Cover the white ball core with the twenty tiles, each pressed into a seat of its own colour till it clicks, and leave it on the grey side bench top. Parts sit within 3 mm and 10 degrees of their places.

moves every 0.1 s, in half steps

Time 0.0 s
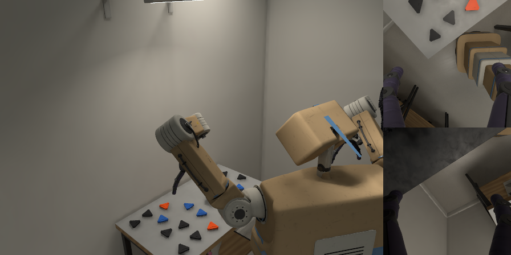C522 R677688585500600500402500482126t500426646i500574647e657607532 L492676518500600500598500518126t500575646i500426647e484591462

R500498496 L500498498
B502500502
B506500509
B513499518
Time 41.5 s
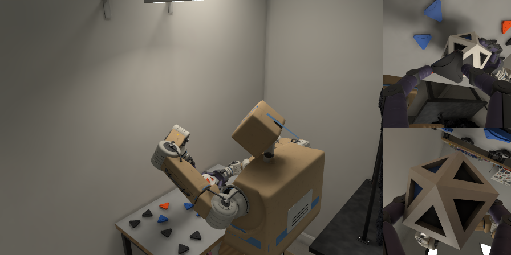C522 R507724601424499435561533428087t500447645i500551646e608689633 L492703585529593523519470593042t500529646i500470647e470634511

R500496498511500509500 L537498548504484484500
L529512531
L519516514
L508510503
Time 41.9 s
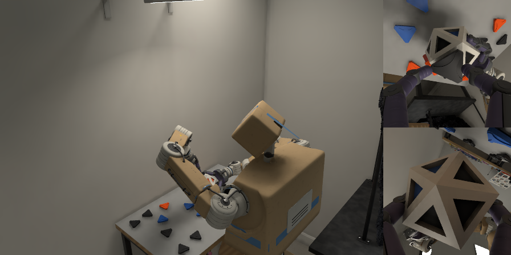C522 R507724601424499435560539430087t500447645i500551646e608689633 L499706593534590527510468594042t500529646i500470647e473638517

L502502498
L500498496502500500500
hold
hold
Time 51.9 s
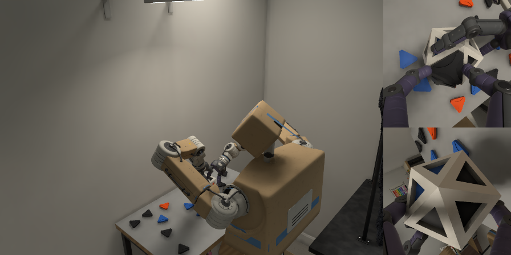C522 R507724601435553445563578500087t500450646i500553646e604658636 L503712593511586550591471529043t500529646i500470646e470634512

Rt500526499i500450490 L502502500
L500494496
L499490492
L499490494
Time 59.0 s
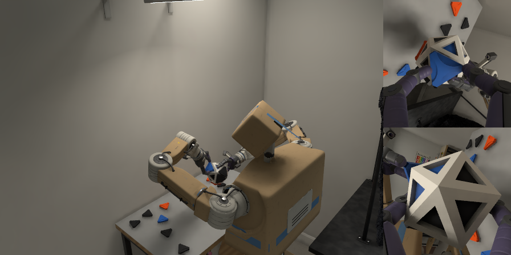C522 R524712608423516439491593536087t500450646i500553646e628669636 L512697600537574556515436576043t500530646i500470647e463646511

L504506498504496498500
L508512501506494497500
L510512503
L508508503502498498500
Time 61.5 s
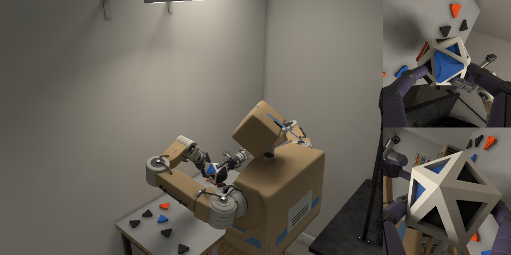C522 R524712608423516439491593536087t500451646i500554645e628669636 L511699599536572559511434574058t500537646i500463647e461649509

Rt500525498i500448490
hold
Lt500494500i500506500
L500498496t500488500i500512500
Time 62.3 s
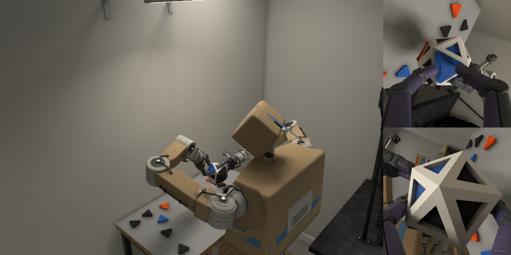C522 R524712608423516439491593536087t500451646i500554645e628669636 L511699599536572559511434574022t500518646i500480647e461649509

Lt500494498i500509497
Lt500499500i500502500
Lt500495499i500506499
Lt500494498i500508498
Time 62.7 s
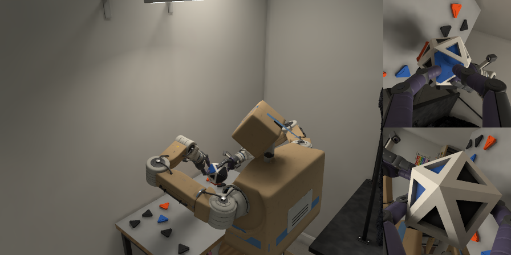C522 R524712608423516439491593536087t500451646i500554645e628669636 L511699599536572559511434574013t500515645i500485645e461649509

Lt500500501i500500501
Lt500499500i500503500
Lt500502501i500499501
L504502498500500502500t500501501i500498501
L508506501
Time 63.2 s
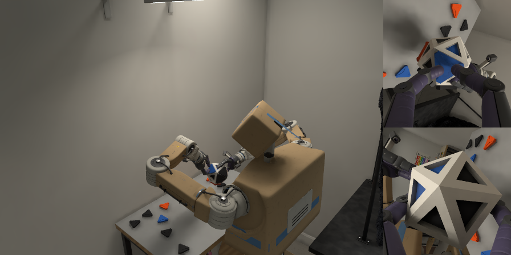C522 R524712608423516439491593536087t500451646i500554645e628669636 L511699599536573559512434574010t500514645i500487646e461649509

L510506501i500498501
L508504501
L508504501
L506504501
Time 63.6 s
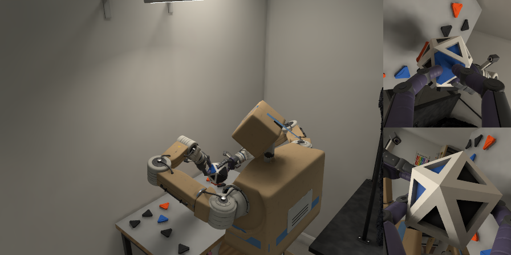C522 R524712609423517439491593536086t500451646i500554645e628669636 L513700600535573559512434574012t500515646i500486646e462649510

L506504501
L504502498i500499501
L500496496
L497492494
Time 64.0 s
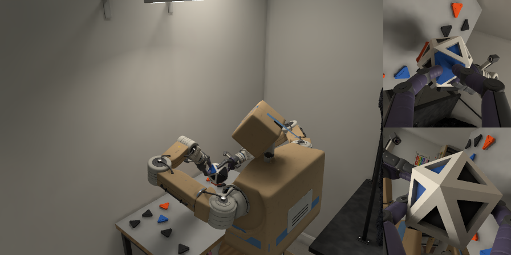C522 R524713609423517439492593536086t500451646i500555645e628669636 L513701600535573559512434574012t500515646i500486646e462649510

L497494494i500498501
hold
Li500498501
hold
L500496496t500506500i500492501
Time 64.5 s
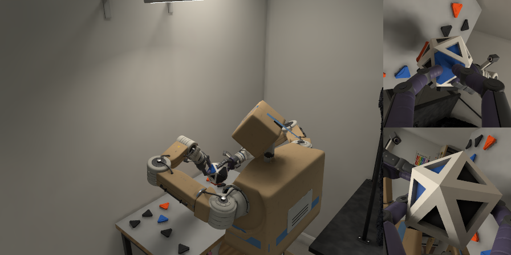C522 R524712609423517439491593536087t500451646i500554645e628669636 L512700600535573559512434574013t500515646i500486647e462649510

L499494494t500518500i500478500
L493492491t500525500i500465499
L480486480500502502500i500472498
L465482466498504504500i500489499
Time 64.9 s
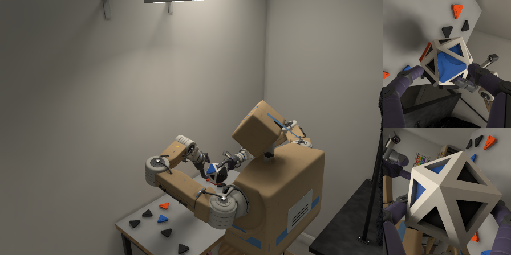C522 R524712609423516439491593536087t500451646i500554645e628669636 L509698597535573558513435574069t500540646i500455646e460648508

L444492446493508511500i500501500
R500496496498502500500 L427508430486512521500i500505501e481468456
R500498498490502499500 L420524423483516524500
R500498498482502496500 L422536421481516526500
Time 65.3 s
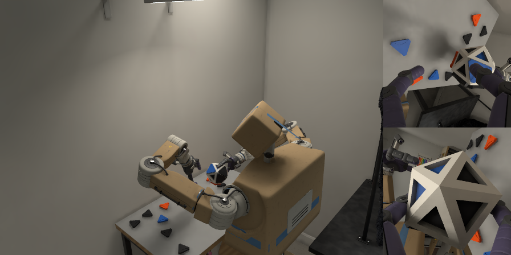C522 R524712608422514439492595532087t500451646i500554645e628670636 L495702583529583548528444578066t500541646i500458647e456643499

R498500498472502495500 L428544426479516524500i500501500
R496498498464502494500 L428550426479518524500
R498500498462502494500 L429554428479518524500
R498500498462500494500 L433558428479518522500
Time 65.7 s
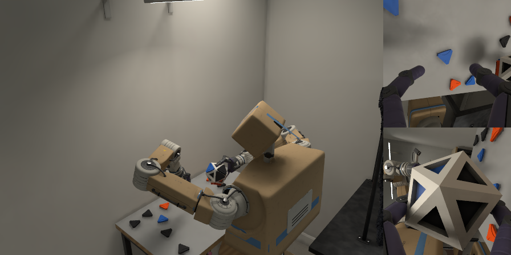C522 R523712609422503438497600507087t500451646i500554645e627676636 L480713568519593532546462580066t500541646i500459647e453642492

R498502498460500494500 L435564429478520522500
R496500498460500494500 L437566433478520520500
R496500498461498492500 L438570437478520520500
R496500498461496492500 L442574439478518520500
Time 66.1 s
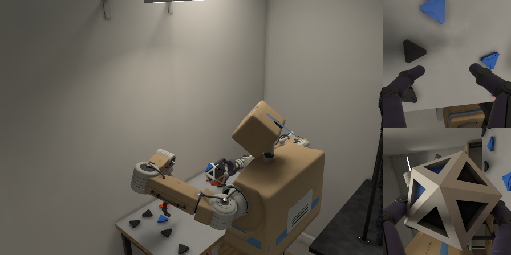C522 R522713609423489438504598479087t500451646i500554645e625685634 L466728554510598515562482577066t500541646i500459647e452645491

R496498498464496494500 L452574446478518518500
R498500498468496497500 L461572455480516516500
R498498498478496498500 L477554473487510511500
R500498496484496496500 L488542485493506507500
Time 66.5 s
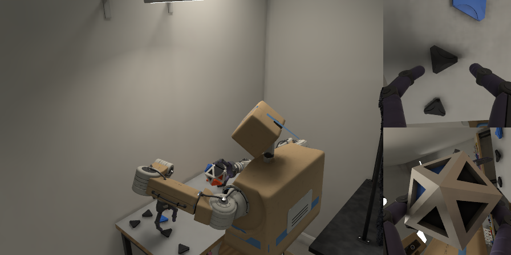C522 R522713609424479438508591460087t500451646i500554645e623693631 L459742546502600502570497571066t500541646i500459647e452650495

R500496496 L497520492
R500496496498500500500
Rt500524498i500447490 L500498498500500500500
hold
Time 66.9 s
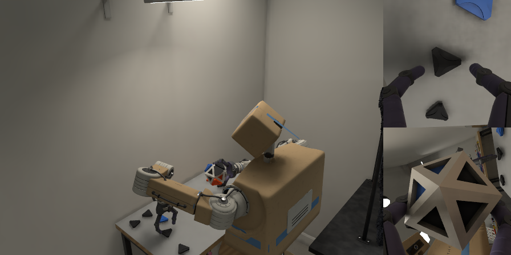C522 R522713609424479439509590458087t500451646i500554645e623694631 L458744545501600502571498571066t500541646i500459647e452651495

hold
hold
L502496496
L502504496t500495500i500505500
L502518496
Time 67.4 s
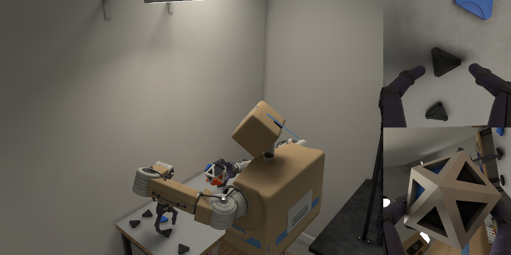C522 R522713609424479439509590458087t500450646i500553645e623694631 L459745545501600501571498571061t500539646i500461647e452652495

L502528496500498498500t500495500i500505500e503514510
L502524498t500495500i500505500
L502514498t500495500i500505500
Lt500495500i500505500
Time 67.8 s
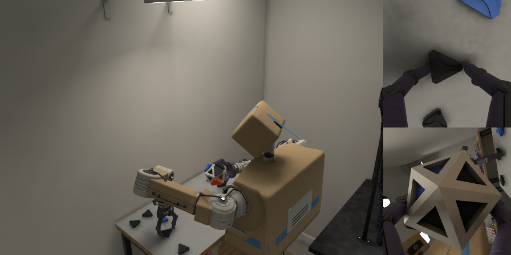C522 R522713609424479439509590458087t500450646i500553645e623694631 L459750545502600501570498571051t500533646i500466647e452654497

Lt500495500i500505500
Lt500494500i500505500
Lt500498499i500503499
Lt500495498i500508498
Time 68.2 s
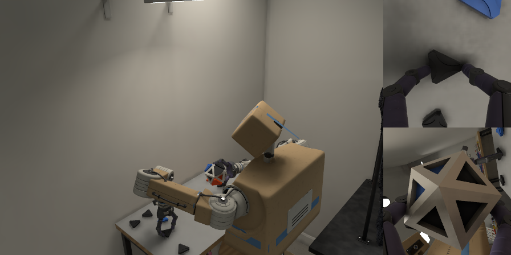C522 R522713609424479439509590458087t500450646i500553645e623694631 L459750545502600501570498571045t500530646i500468647e452654497

Lt500492498i500514497
R500498496496498500500 L502486498t500491498i500514497
R500498496490496499500 L504466502t500490498i500514497
R498498498484496498500 L511444509504500496500
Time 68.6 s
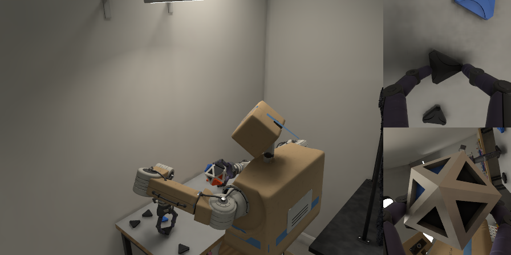C522 R522713609425476438510588454087t500450646i500553646e622695630 L459745546502600502570497571043t500529646i500470646e452652496

R498498498482496498500 L524422521511498487500
R498498496482496498500 L535412534516496480500
R498496498486496496500 L544410543519496476500
R498496498490498497500 L551414550519496474500
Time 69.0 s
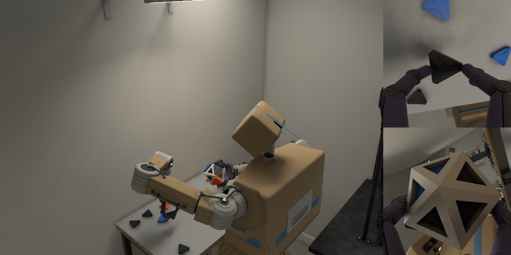C522 R521713609426471439513582444087t500450646i500553646e621700628 L467728555515598514567479572043t500529646i500470646e452646492

R500496498 L554418554519496474500
L556424556519496474500
L562426561519496474500
L563432563519496472500
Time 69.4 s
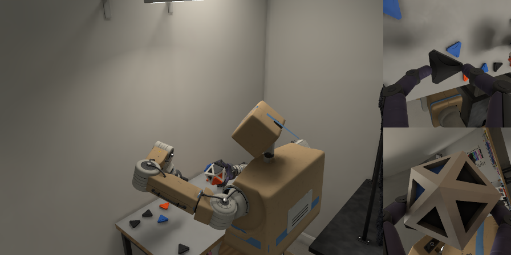C522 R522713609426470440514581443087t500450646i500553646e621700628 L480712568532591528559458569043t500529646i500470646e453643492

L565436565521496472500
L567442568521496472500
L567448566519496474500
L569456566519496474500
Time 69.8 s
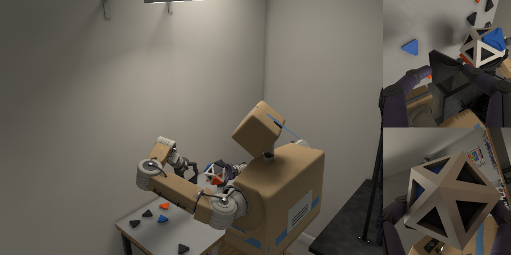C522 R521713609426470440514581443087t500450646i500553646e621700628 L494700583547578540547439564043t500529646i500470646e454645497

L569464566519496476500
L562478559517496478500
L555492550512498481500
L544502537509498487500
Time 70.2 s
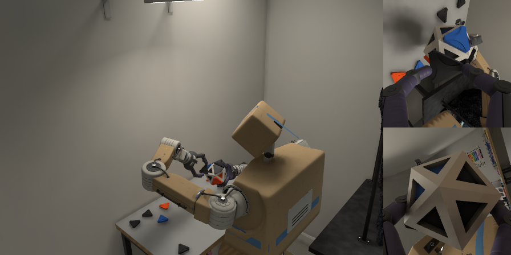C522 R522713609426470440514581443087t500450646i500553646e621700628 L505697595556568548537428559043t500529646i500470646e457651505

L529508525
L517508512
hold
hold
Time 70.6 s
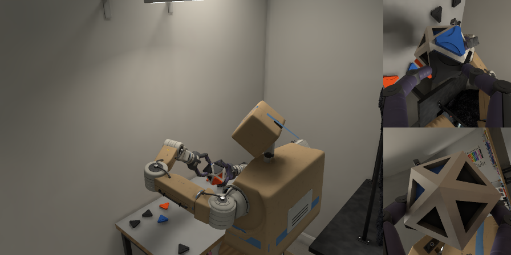C522 R522713609426470440514581443087t500450646i500553646e621700628 L510698599558565550535426557043t500529646i500470646e459654508

hold
hold
L506504501502498500500
L511512505504496498500
